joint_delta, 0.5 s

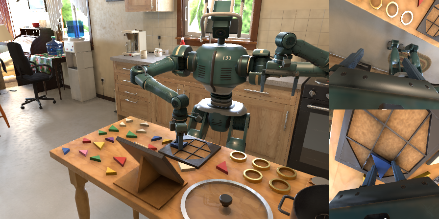R joints 84 21 -101 93 -96 78 -51, 446 -47 27, 0 0 -100, 82 57 0, 41. L joints 114 85 -77 135 -60 114 -123, 255 318 282, 0 0 -100, 0 -100 0, 110. Torso joints 361. Base. Camera 1368 364 590, -82 -44 -36, -46 89 -1

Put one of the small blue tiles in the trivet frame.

R501499501499501501500507 B500500500
